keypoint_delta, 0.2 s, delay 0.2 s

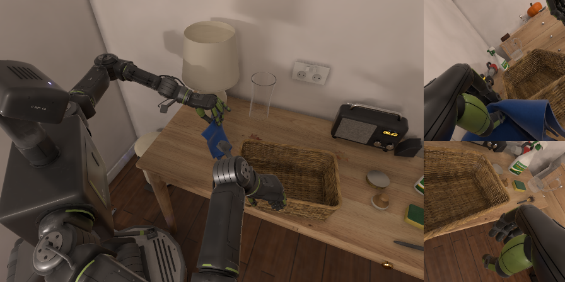R 125 641 364, 0 100 -1, 95 1 32, 30, tips 14 25 124, 21 69 125, 4 70 125, -13 70 122, -27 72 109. L 8 643 688, 54 82 -19, -78 57 27, 3, tips 15 -28 123, 21 -47 125, 3 -46 125, -12 -47 121, -28 -88 110. Camera 863, -2 73 68, 100 3 0

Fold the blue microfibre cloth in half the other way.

R500500500496500498504500501t500500500i500500500m500500500r500500500l500500500 L501471498507495498500500501t504463483i497522488m502510493r500499500l500499500
